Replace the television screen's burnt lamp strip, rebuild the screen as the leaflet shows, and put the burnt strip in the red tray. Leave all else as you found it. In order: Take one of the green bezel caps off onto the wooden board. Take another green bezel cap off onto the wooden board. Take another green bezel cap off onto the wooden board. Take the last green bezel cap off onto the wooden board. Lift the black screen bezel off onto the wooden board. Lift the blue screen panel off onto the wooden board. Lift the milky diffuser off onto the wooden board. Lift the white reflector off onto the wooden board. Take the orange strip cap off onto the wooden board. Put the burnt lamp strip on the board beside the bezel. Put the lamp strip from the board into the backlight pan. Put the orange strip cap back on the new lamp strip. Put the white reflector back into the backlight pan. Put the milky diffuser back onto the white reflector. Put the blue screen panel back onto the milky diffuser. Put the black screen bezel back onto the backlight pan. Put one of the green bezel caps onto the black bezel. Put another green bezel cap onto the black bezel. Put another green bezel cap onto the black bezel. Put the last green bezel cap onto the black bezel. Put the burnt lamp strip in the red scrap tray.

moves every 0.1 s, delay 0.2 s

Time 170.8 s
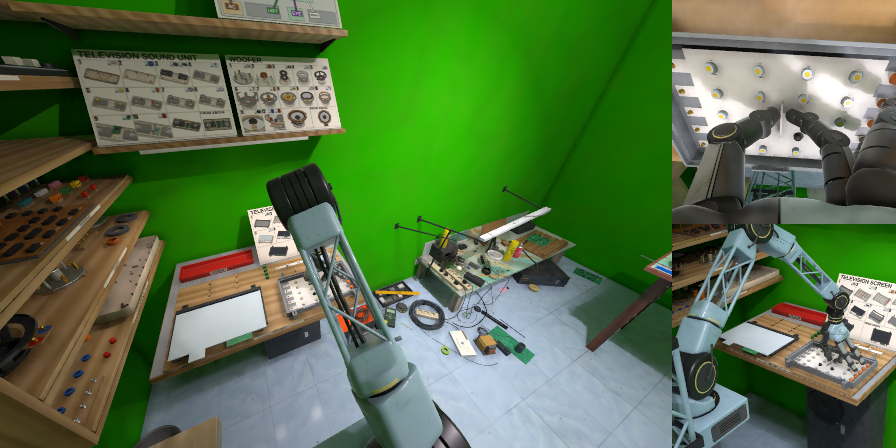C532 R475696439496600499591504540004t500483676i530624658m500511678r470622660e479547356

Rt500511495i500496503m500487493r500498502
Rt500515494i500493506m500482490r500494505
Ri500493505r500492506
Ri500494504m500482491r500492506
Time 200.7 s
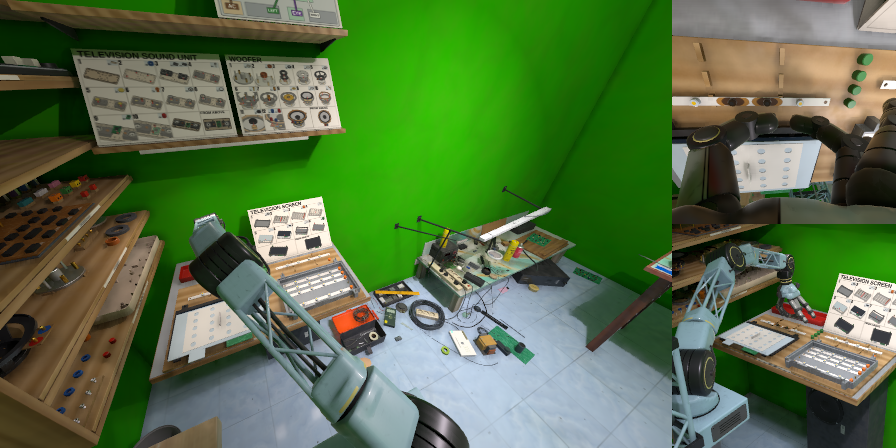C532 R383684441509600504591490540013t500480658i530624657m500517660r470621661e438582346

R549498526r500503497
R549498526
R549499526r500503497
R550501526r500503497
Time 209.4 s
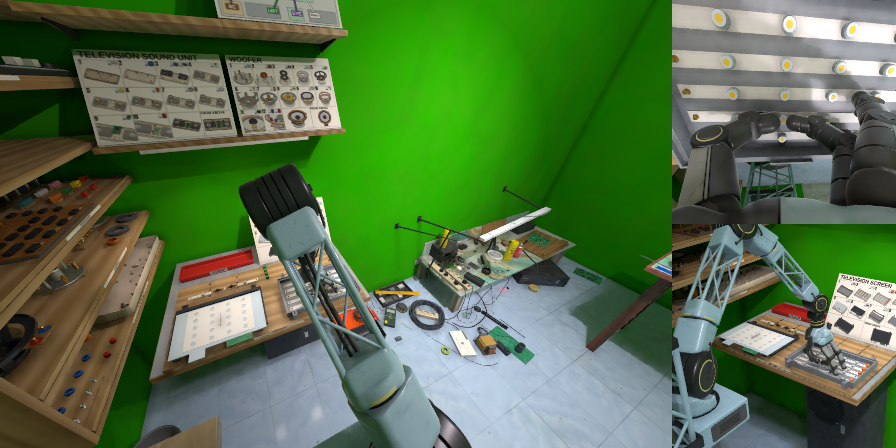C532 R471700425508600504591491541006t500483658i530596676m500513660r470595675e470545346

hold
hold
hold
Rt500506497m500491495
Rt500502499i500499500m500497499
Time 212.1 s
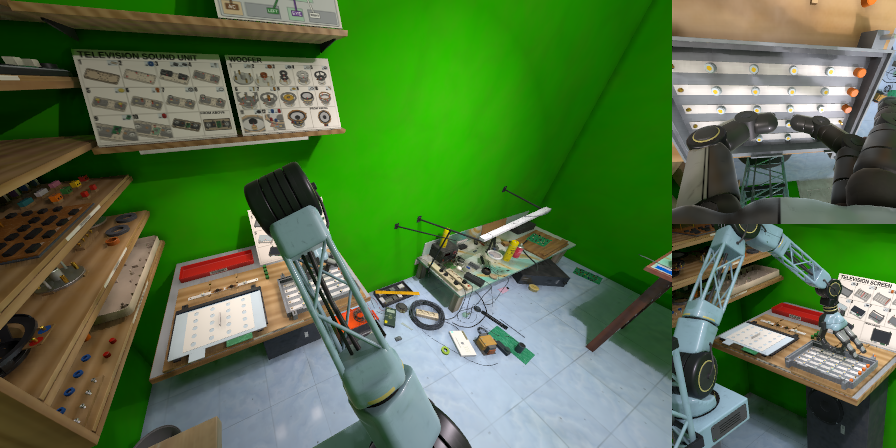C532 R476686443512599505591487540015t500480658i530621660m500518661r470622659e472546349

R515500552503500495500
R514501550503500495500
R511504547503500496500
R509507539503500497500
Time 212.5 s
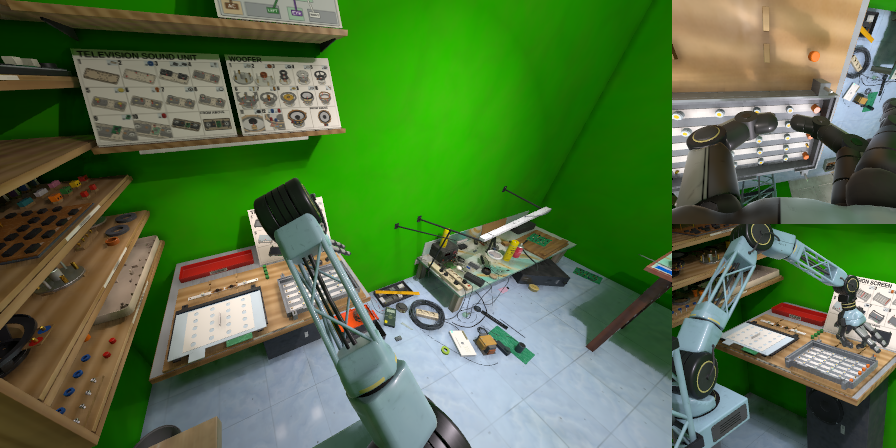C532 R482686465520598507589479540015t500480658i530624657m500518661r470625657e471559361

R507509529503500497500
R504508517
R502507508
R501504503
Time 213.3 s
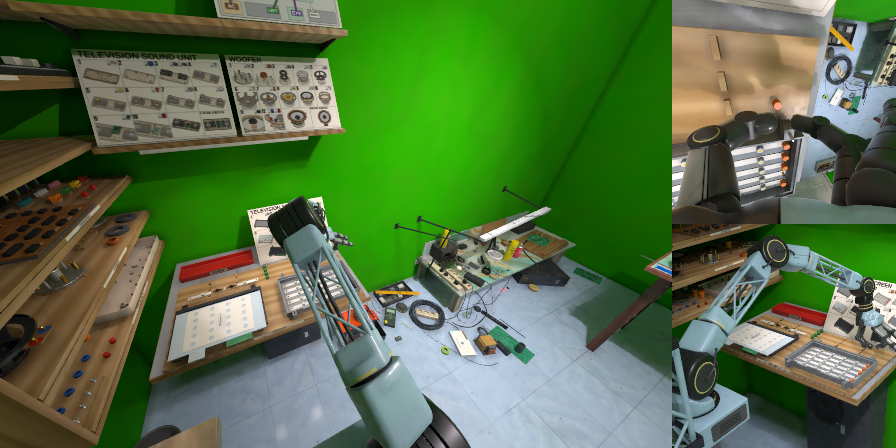C532 R486691484525596511588473539015t500480658i530624657m500518661r470625657e472574372

R501510499
R501515500
R501517501
R501516501500499500500
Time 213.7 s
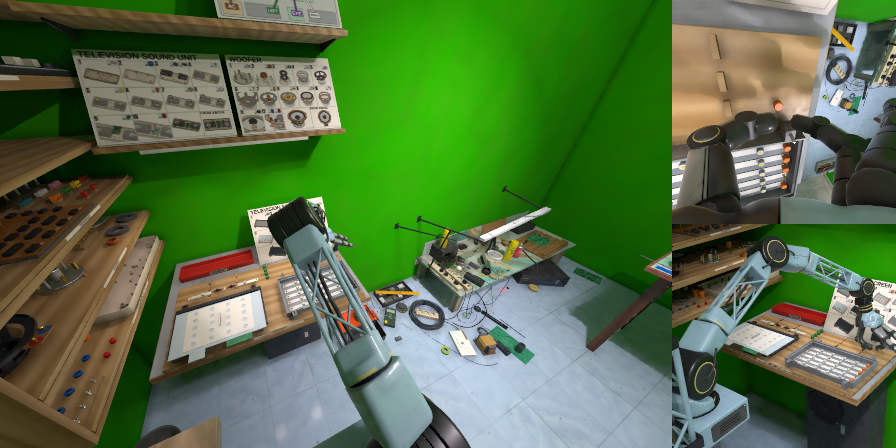C532 R487693484525596511588472539015t500480658i530624657m500518661r470625657e471575373

R500512500
R500507499
R501504499
R501502500
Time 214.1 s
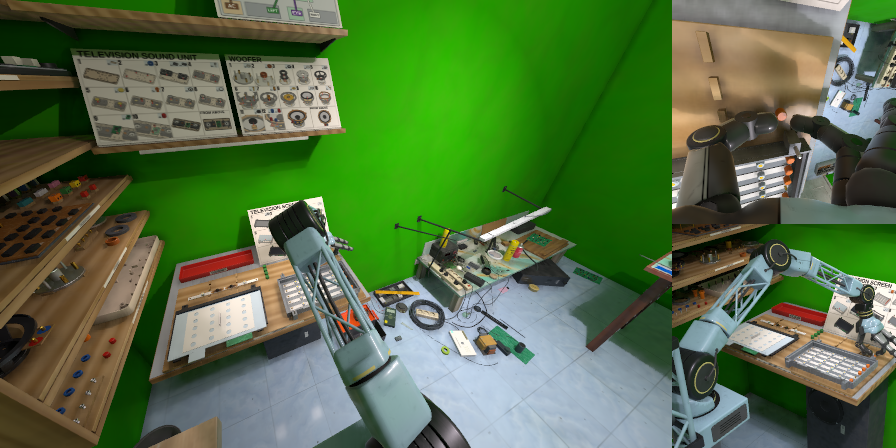C532 R487699484525596511588472539015t500480658i530624657m500518661r470625657e471578374

hold
Rt500502500m500497500
Rt500505500m500494500
hold
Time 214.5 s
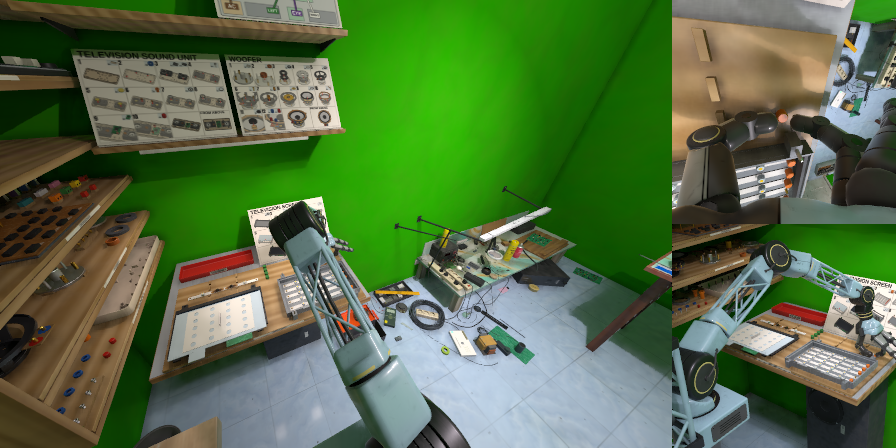C532 R487700484525596511588472539015t500480658i530624657m500518661r470625657e471579375

Rt500504500m500494499
Rt500500499m500498498
Rt500502497i500497503m500493495r500498501
Rt500505496i500494505m500488493r500495505
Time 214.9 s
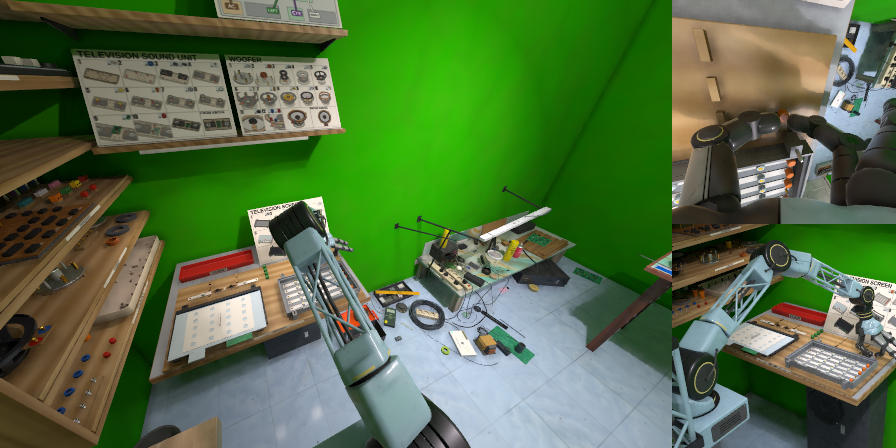C532 R487700484525596511588472539007t500483659i530624657m500514662r470625657e471579375

Rt500508495i500493506m500486492r500493506
Ri500492506r500492506
Rt500509495i500492506r500492506
Ri500492506r500492506
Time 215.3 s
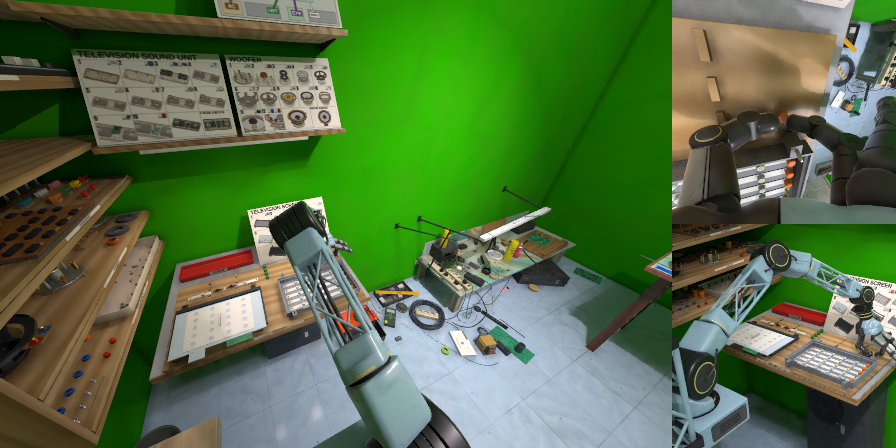C532 R487700484525596511588472539007t500482658i530618662m500513660r470619662e471579375

Ri500492505r500492505
Ri500492505r500492505
Ri500492505r500492505
Ri500492505r500492504
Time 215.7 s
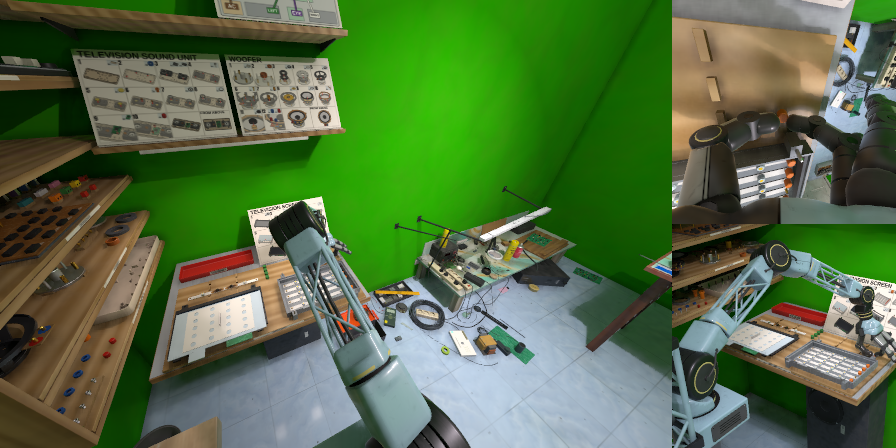C532 R487700484525596511588473539007t500482658i530607670m500513660r470607670e471579375

Ri500491504
R500499500
R500496500i500496502r500495502
R500491499500501500500
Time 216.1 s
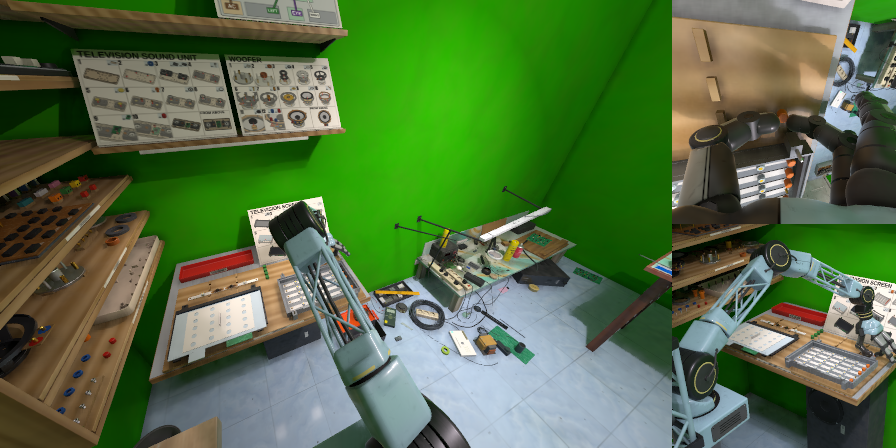C532 R487700484525596511588473539007t500482658i530598675m500513660r470599674e471579375

R501485498500502500500
R504478493500504500500
R507475488500508500500
R510477481500512500500
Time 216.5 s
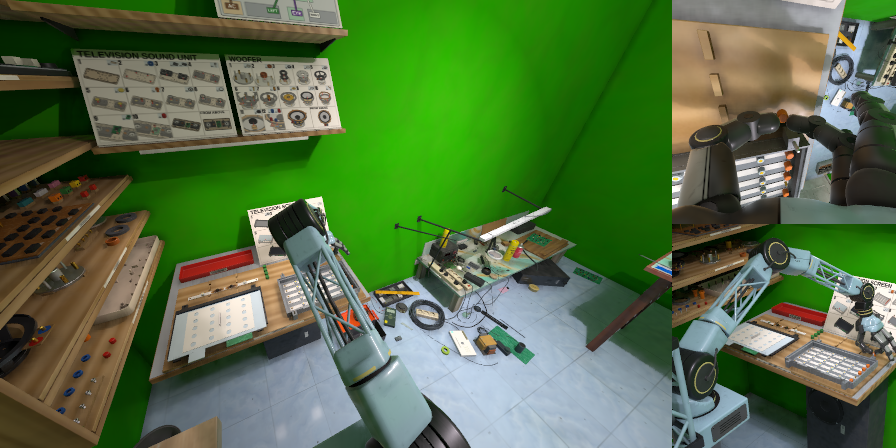C532 R487696484525596511589472538007t500482658i530596676m500513660r470595676e471577373

R513482476499515499500
R515490473499518499500
R515496472500519499500
R516500471500519500500
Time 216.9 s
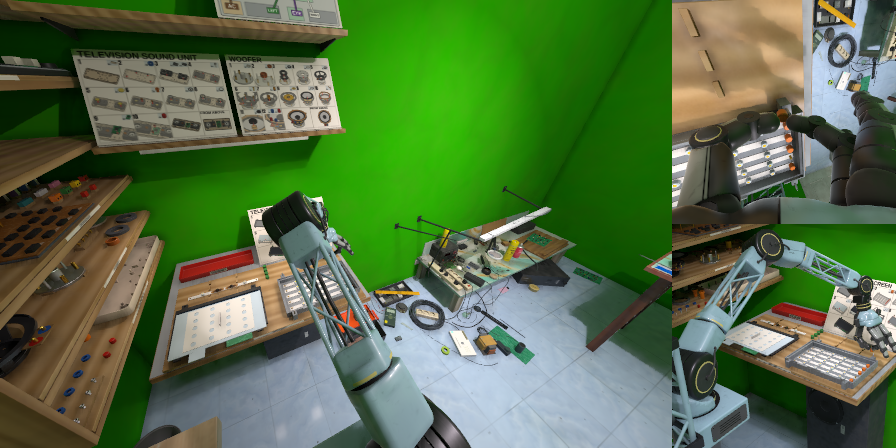C532 R492687475527596506594472521007t500482658i530596676m500513660r470595676e470569368

R516500470499519500500
R518501470499519499500
R517500470499519499500
R516498470499519500500
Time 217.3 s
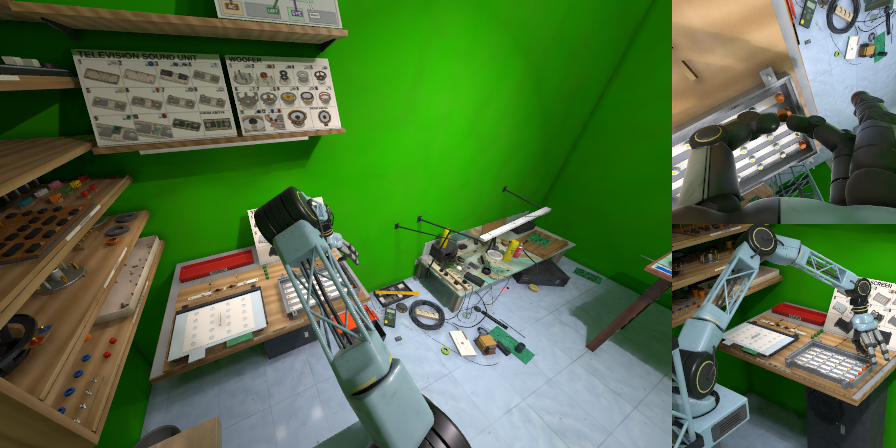C532 R499687462528596499596472493007t500482658i530596676m500513660r470595676e468564364

R517498471499519500500
R515502473499518499500
R513505475499516499500
R511509481499513500500
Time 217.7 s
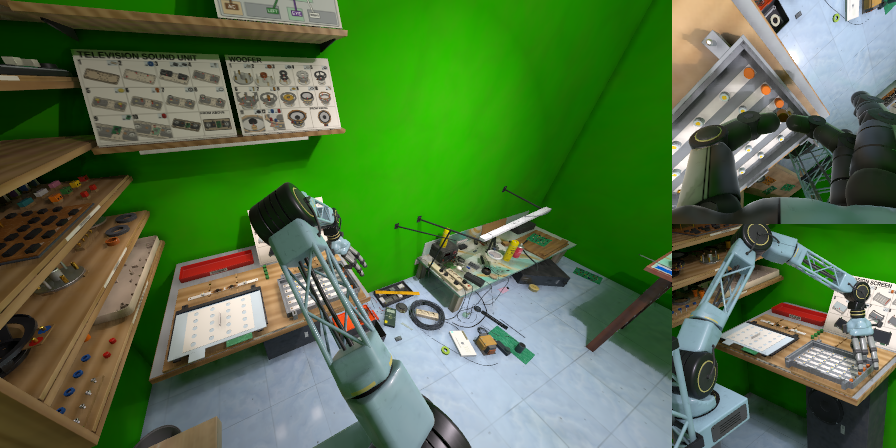C532 R506687450526596491590472467007t500482658i530596676m500513660r470595676e468560360

R509511487499509500500
R505511494
R501508498500501500500
R500504500
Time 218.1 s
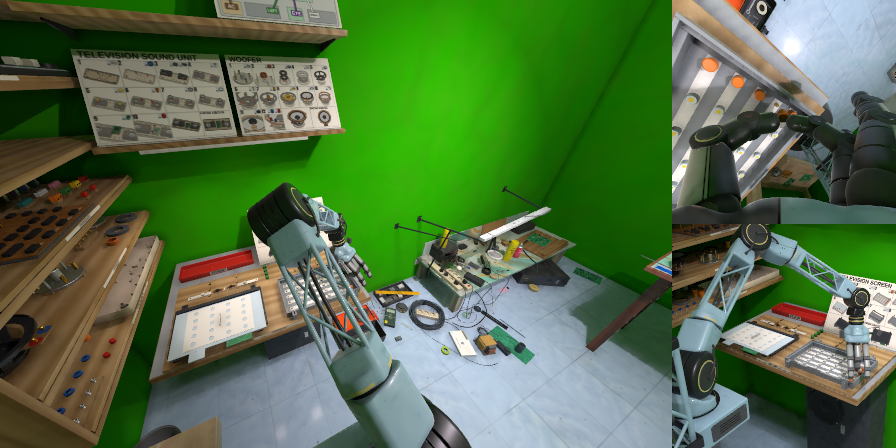C532 R510691442525596486583471452007t500482658i530596676m500513660r470595676e467560359

hold
hold
R500502500
R500504500
R500506500t500509494i500499500m500487493
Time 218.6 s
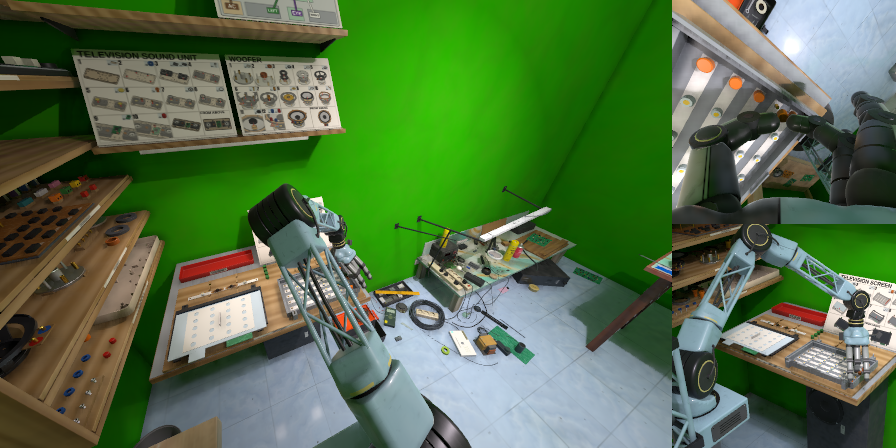C532 R511692442524596486583472452007t500482658i530596676m500513660r470595676e467561360

R500507500
R500507500
R500505500
hold
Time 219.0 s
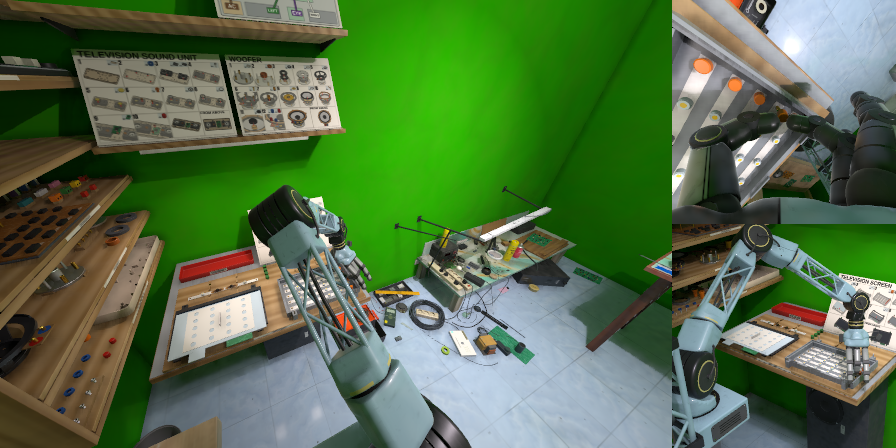C532 R511695442525596486583472452007t500483658i530595676m500513660r470595676e467563361

hold
hold
R500501500
R500504500
R500506500
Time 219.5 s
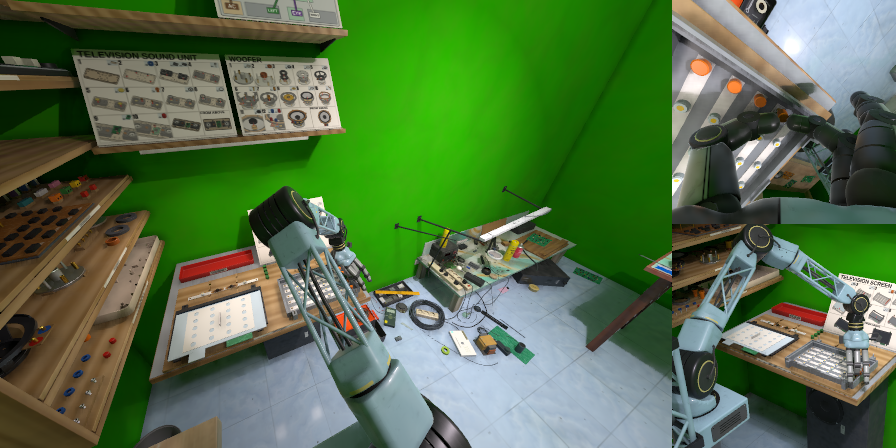C532 R511696442525596486583472452007t500483658i530595676m500513660r470595676e467563361

R500506500
R500505500
R500506500
R500506500
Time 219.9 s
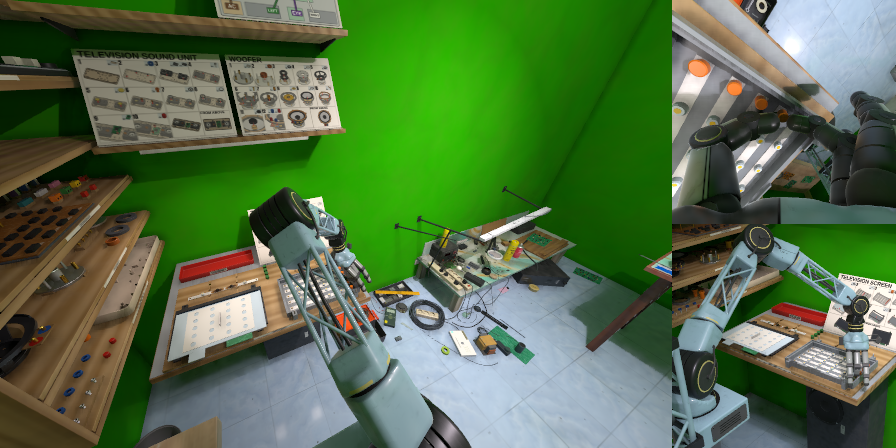C532 R510698442525596486583472452007t500483658i530595676m500513661r470595676e466564362

R500506501
R500508501
R500509501
R500510501
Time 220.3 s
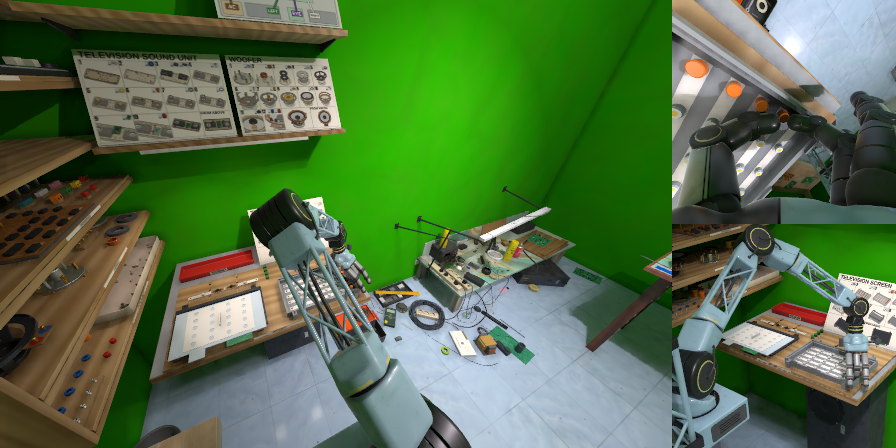C532 R510699442525596486583472452008t500484656i530595676m500515660r470595676e466565363

Rt500507497m500484492
R500501501500500500500
R501500501
R501501501
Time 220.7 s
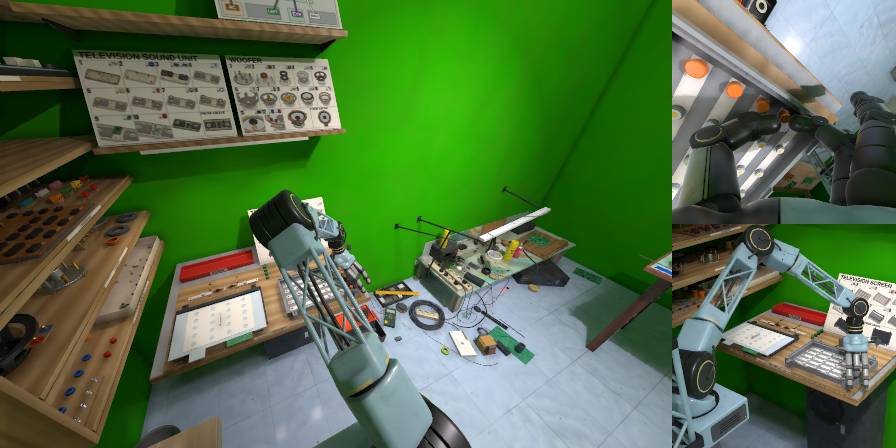C532 R510700443525596486583471452008t500484656i530595676m500516660r470595676e466566363

hold
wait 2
R500500500
hold
hold
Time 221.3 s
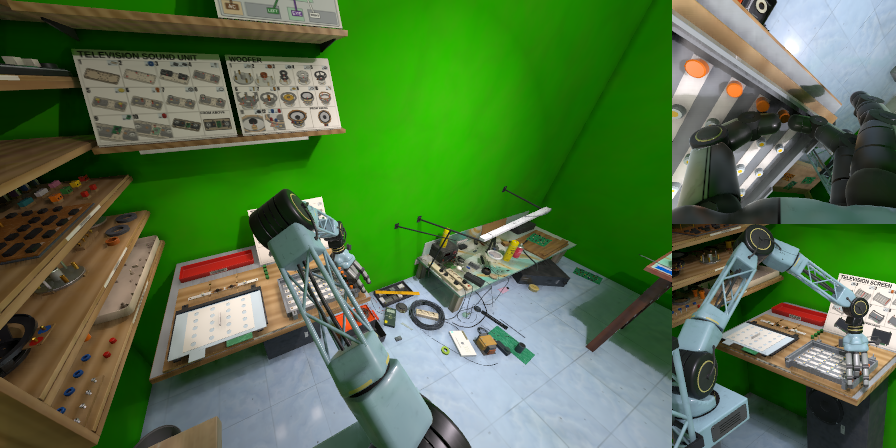C532 R510699442525596486583471452008t500484657i530595676m500515660r470595676e466565362

hold
Rt500507497m500486493
Rt500503499m500493497
Rt500499500m500499500
Rm500501500
hold
Rt500498500m500502500
Rt500497500m500503500
Rm500504500
Ri500509496r500508496
Rt500498500
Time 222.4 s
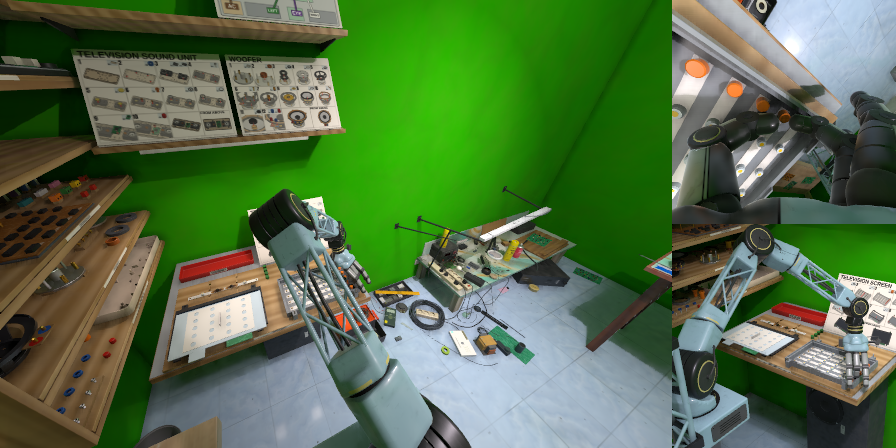C532 R510699442525596486583471452013t500481657i530595676m500518661r470595676e466565362

hold
R501499500
R501496500
R501490500i500505497r500506497
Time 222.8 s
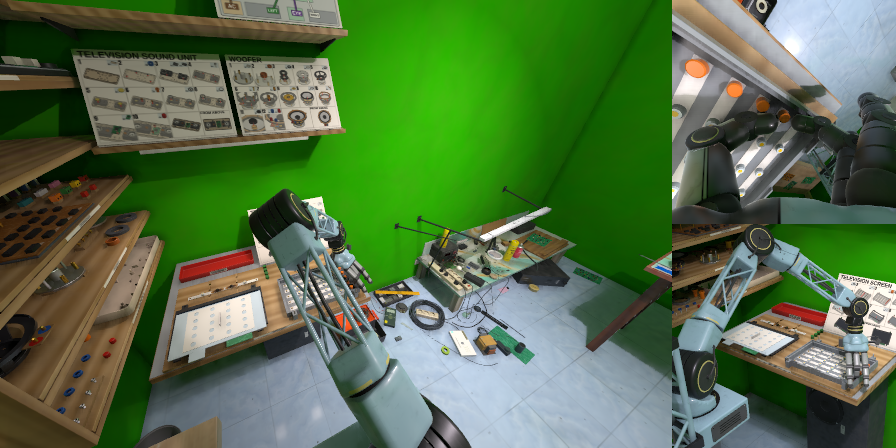C532 R510699442525596486583471452016t500480657i530603673m500519661r470602672e466565362

R500483500t500500501i500513491r500513492
R500475500i500515490m500499500r500515490
R500468500i500514490r500514490
R500471500i500509493r500510492
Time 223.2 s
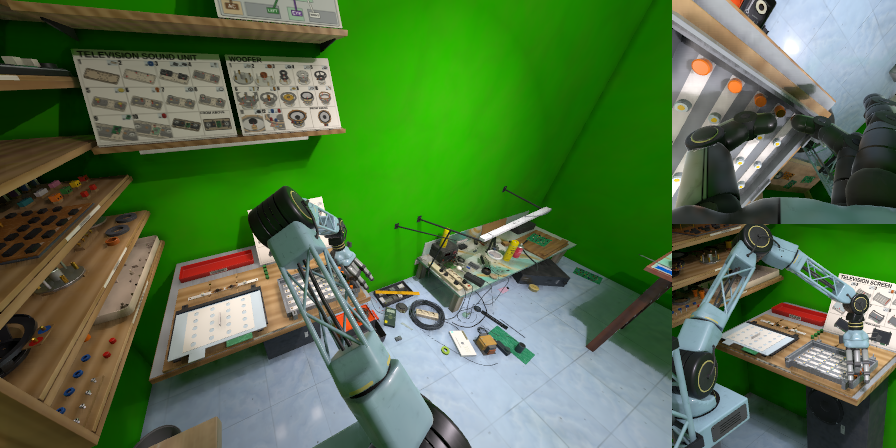C532 R510694442525596486583471452017t500479657i530611667m500519661r470611667e466563361

R500478500i500505495
R500489500i500503497r500503497
hold
Ri500502499
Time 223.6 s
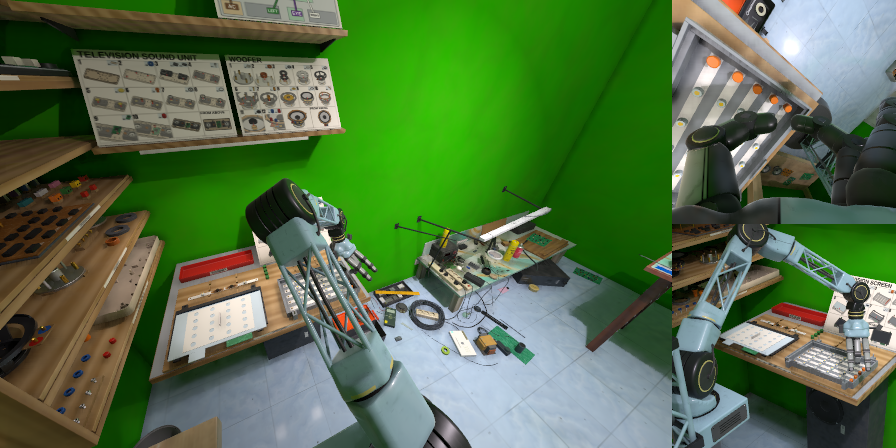C532 R510683442525596486583472452016t500479658i530623658m500518661r470623658e468556356

R500500500
hold
Rt500495505m500505504
Rt500479516m500523515
Rt500453522m500549520
Rt500442514m500556513
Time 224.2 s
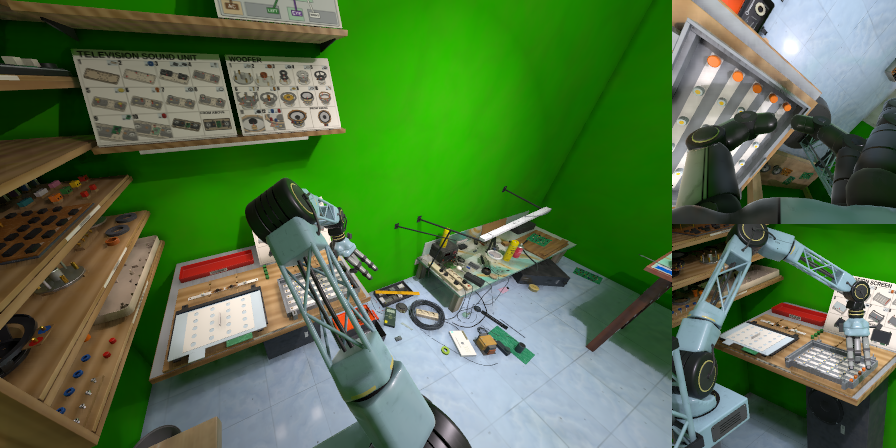C532 R510683442525596486583471452021t500477661i530625657m500521663r470624657e468556356

Rt500449503m500546502
Rt500469496m500526497
Rt500485496m500512497
hold
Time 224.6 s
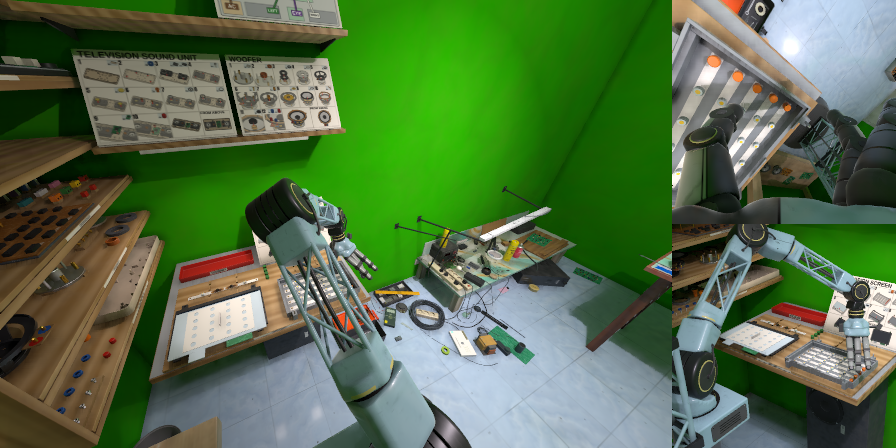C532 R510683442525596486583471452133t500423680i530625657m500579681r470624657e468556356

Rt500498499m500501499
R497498499t500503499m500496500
R493495498500499501500t500506499m500493500
R484492494500497501500t500509499m500491500
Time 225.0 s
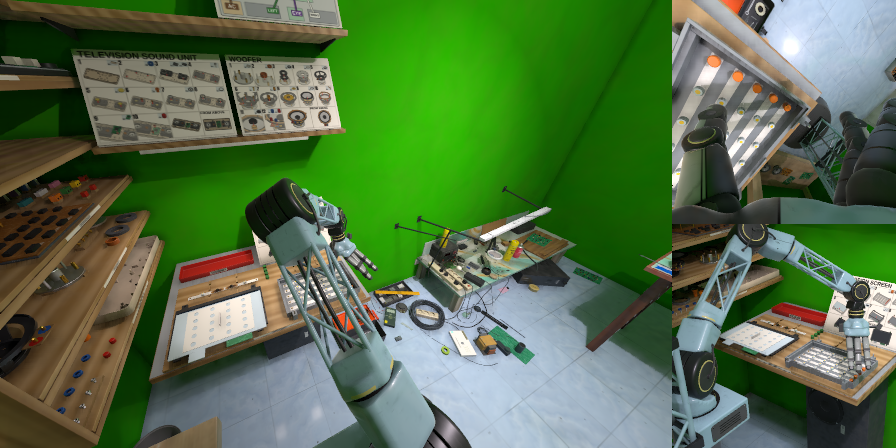C532 R510683442525596486583471452152t500409677i530625657m500590678r470624657e468556356

R474492489500494502500t500510500m500490500
R461494485500492503500t500510500m500490500
R453495482500491504500t500508500m500490500
R450497480500490504500t500506500m500490500
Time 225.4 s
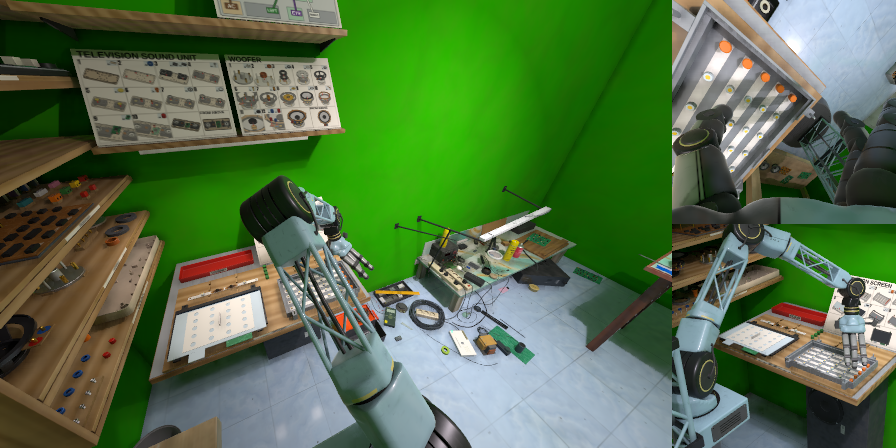C532 R502680439523596487586473457134t500420676i530625657m500577679r470624657e466552350

R449499479500489504500t500506500m500489500
R448500479500489504500t500506500m500489500
R447498479500489504500t500507499m500489499
R447498479500490504500t500508499m500489499
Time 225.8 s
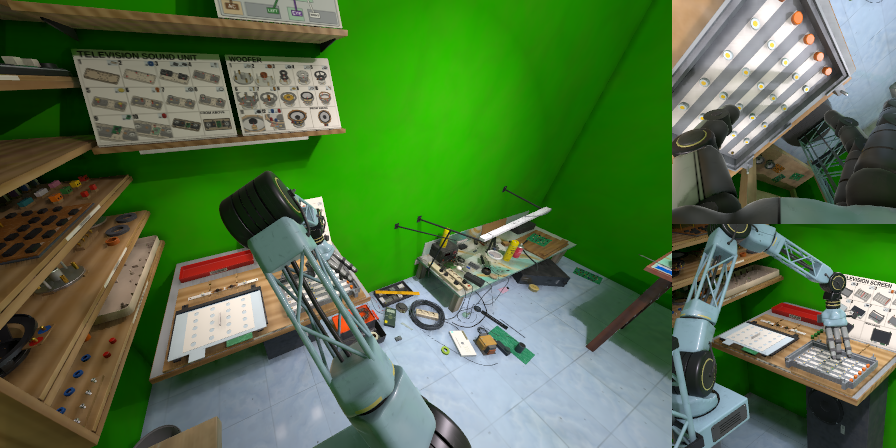C532 R483679431520597491593478469116t500427677i530625657m500566678r470624657e462548342

R447499480500490504500t500508499m500489500
R446500481500489505500t500508500m500489501
R446499481500489505500t500509500m500489500
R447499480500489504500t500510500m500489500
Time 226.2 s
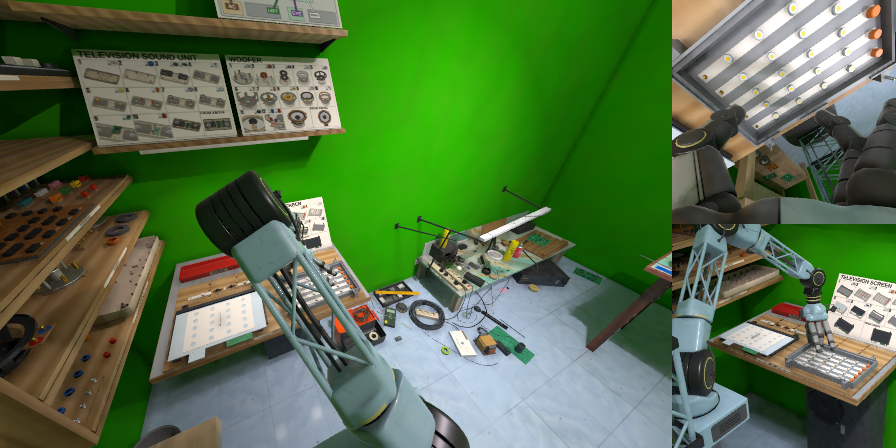C532 R460678423516598494597483484094t500436676i530625657m500552678r470624657e459544333

R449500480500490504500t500510500m500489500
R448501479500489505500t500509500m500488500
R449501479500489505500t500510500m500488500
R448501478500489504500t500511500m500488500
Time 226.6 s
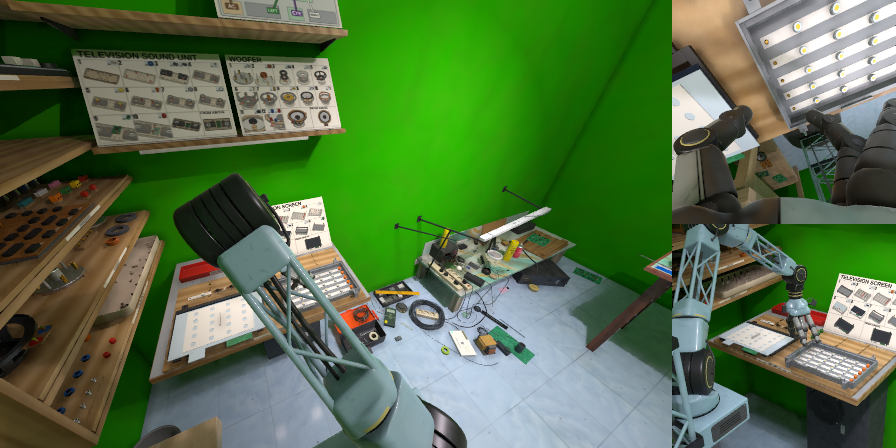C532 R438678414511599496599489500070t500446676i530625657m500539678r470624657e455543326

R448501478500490504500t500511500m500489500
R448500479500490505500t500512500m500489500
R449500480500489505500t500512500m500495500
R450499481500489505500t500512500m500495500e489506490
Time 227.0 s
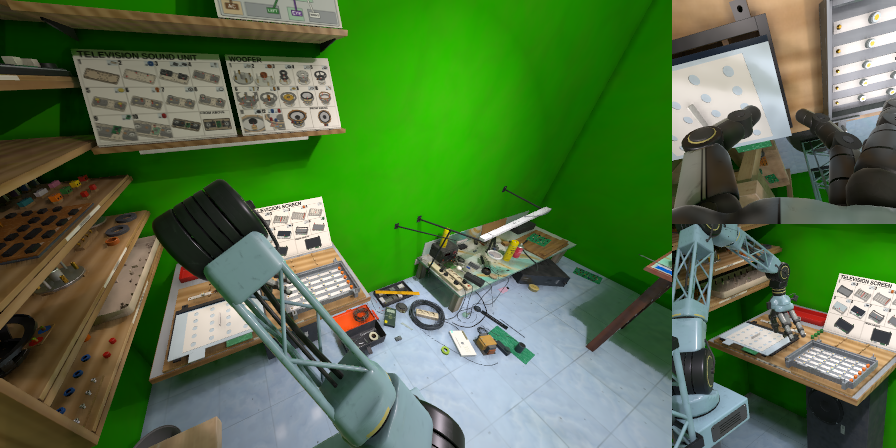C532 R413679404506600498598495518041t500459676i530625657m500523678r470624657e451544320

R451500481500489505500t500512500m500496500e489507491
R456501482500491504500t500512500e491507494
R462503485500492503500m500499500
R472505489500494503500t500503499i500499501m500493498r500499501
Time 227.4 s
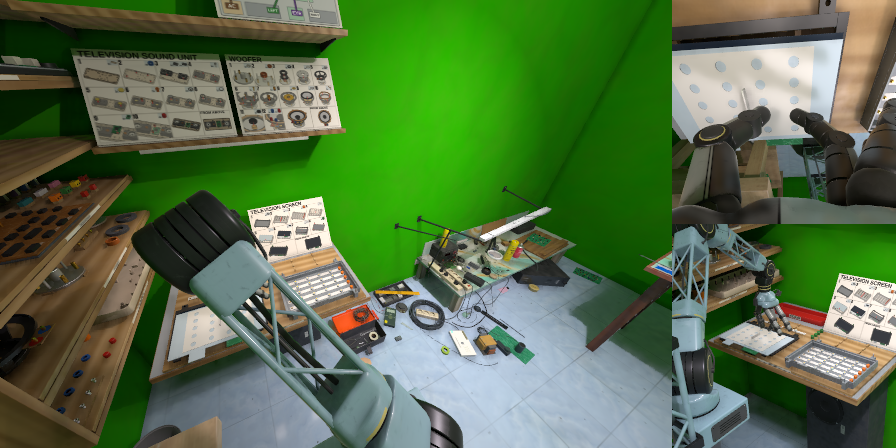C532 R391679396500600498594501534021t500473676i530625657m500517678r470624657e446547316

R483504493t500501500i500500499m500499500r500501500
R493502497500499502500t500504500i500500499
R498500499t500504499i500499500m500497499r500499501
R500500500t500501500i500501499m500502500r500499500
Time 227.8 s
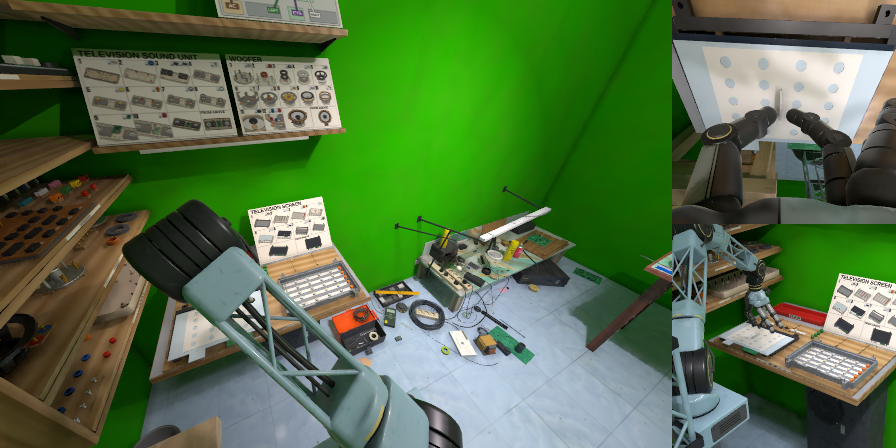C532 R381680391498600498592503540011t500478676i530624658m500513677r470625657e444549316

Rt500502500i500501500
Rm500503501r500504497
R501503501r500503497
R501509501r500504496
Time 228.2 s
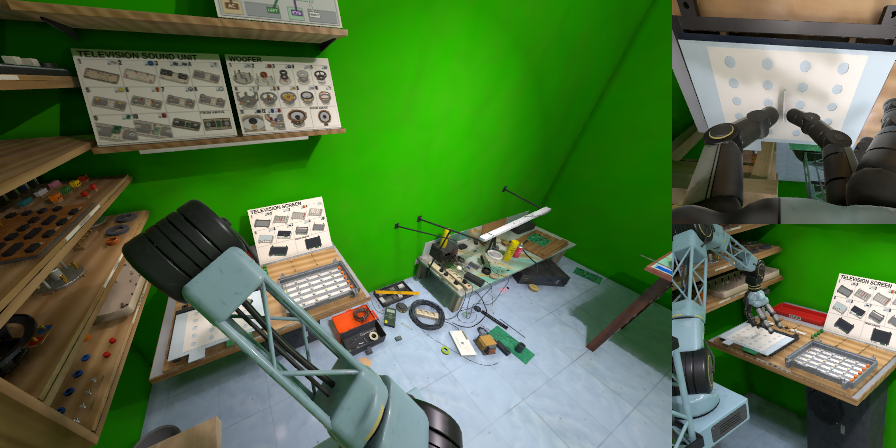C532 R380680391496600498592504540010t500481676i530626656m500515678r470620661e444549316

R500516501
R500520501m500499500r500501499
R500520500m500498499
R500516500t500505498i500498501m500492497r500497503
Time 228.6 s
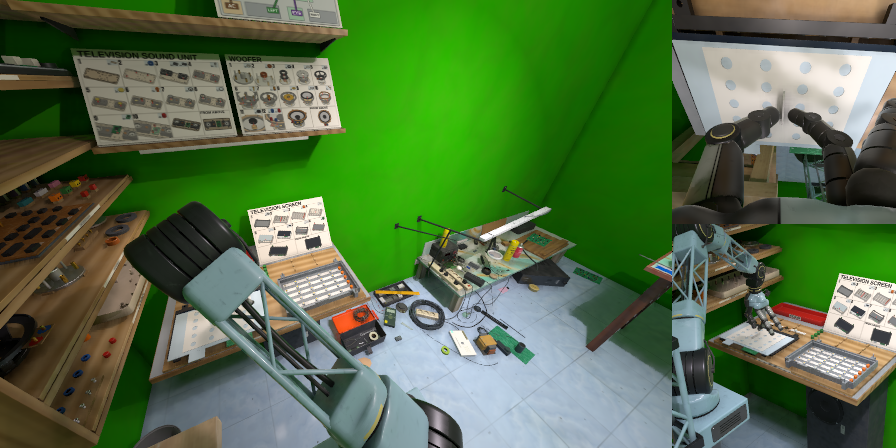C532 R380685391497600498592504540010t500482676i530625657m500516678r470625657e442552318

R500511499t500501500i500500499m500499500r500501500
R501507500t500503499i500499500m500496499r500499501
Rt500498501i500502499m500503501r500501499
Rt500500501m500499500
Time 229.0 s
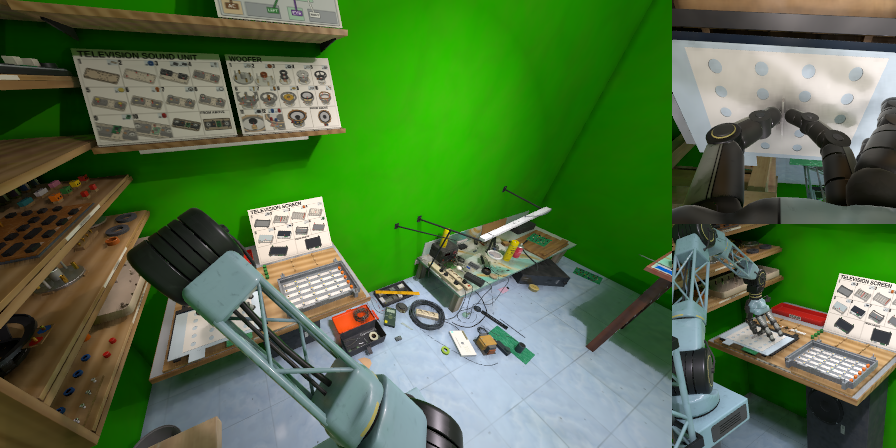C532 R380691391497600498592504540003t500484675i530623658m500511677r470624658e441554319

R500500500t500499501m500502501
Rt500502501m500498501
Rt500504500m500497501
Rt500505500m500496501
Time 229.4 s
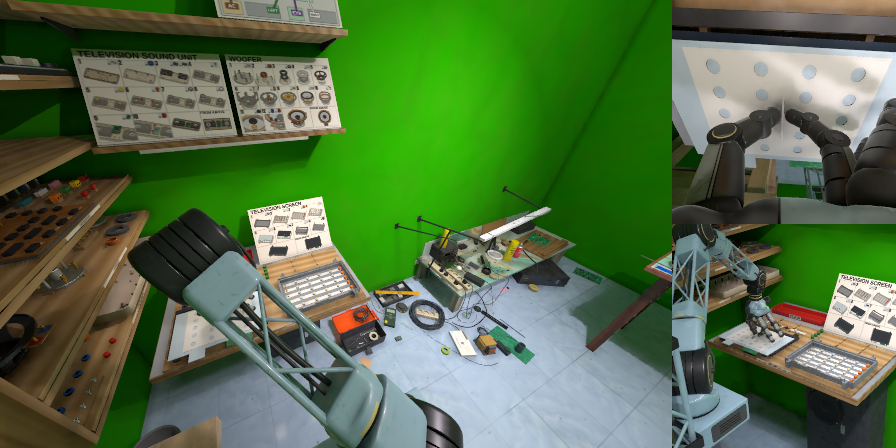C532 R380692391496600498592504540004t500484676i530625657m500512677r470623659e440554319

Rt500501500m500499500r500502498
Rt500506497i500498502m500492496r500500499
Rt500511495i500494505m500484492r500497503
Rt500514493i500492507m500480489r500494505
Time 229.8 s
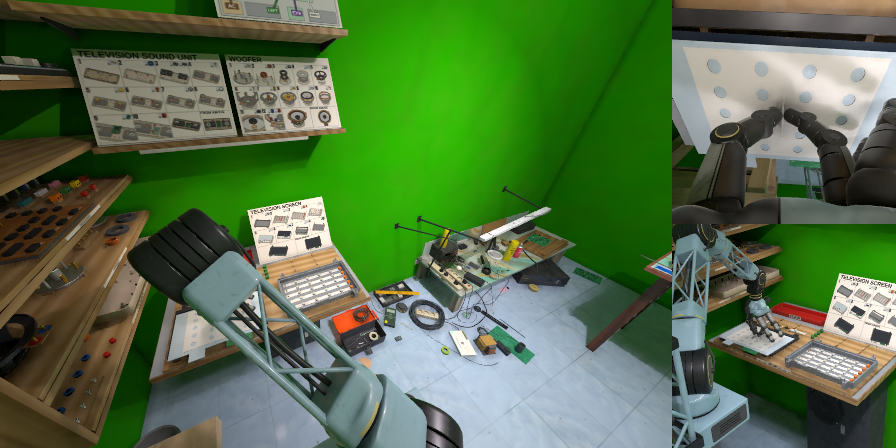C532 R380692391496600498592504540000t500486676i530625657m500509678r470622659e440554319

Rt500513494i500492506m500481490r500493506
Rt500513494i500492506m500480490r500492506
Ri500492506r500493505
Ri500492505
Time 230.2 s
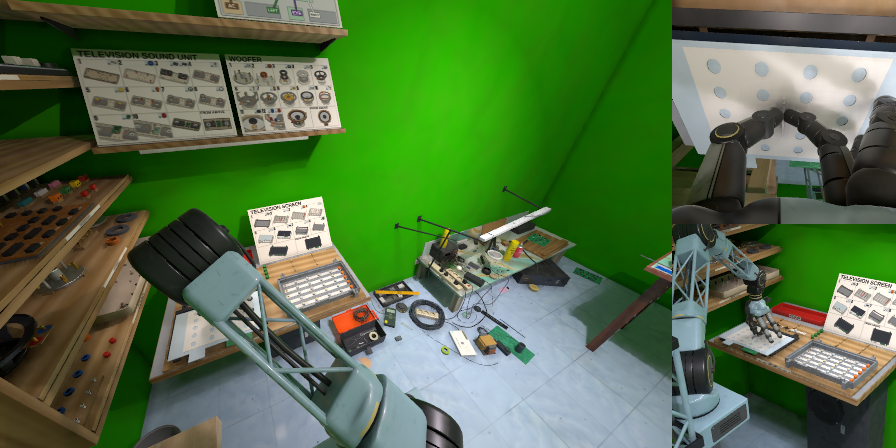C532 R380692391496600498592504540000t500487675i530615665m500508677r470612667e440554319

R500498500i500492505r500499501
R500496500
R501491501i500493504
R504487502
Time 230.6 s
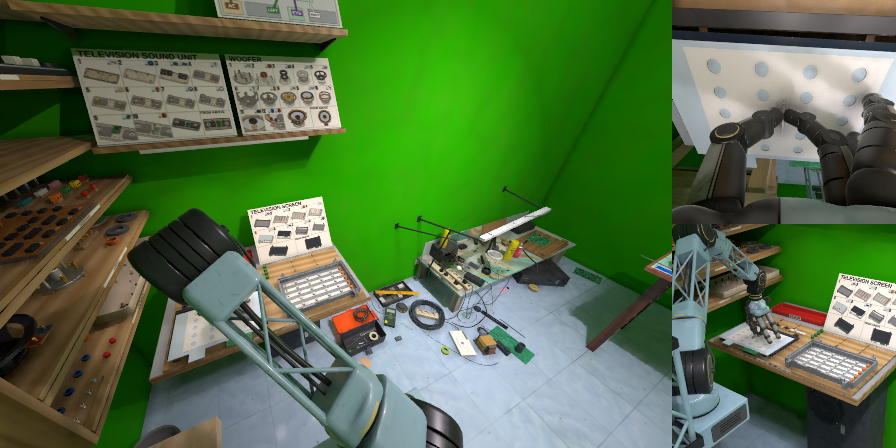C532 R381691391496600498592504540000t500487675i530606671m500508677r470607671e441554319

R511485506
R520486510i500497501
R532490516
R542495521i500497501
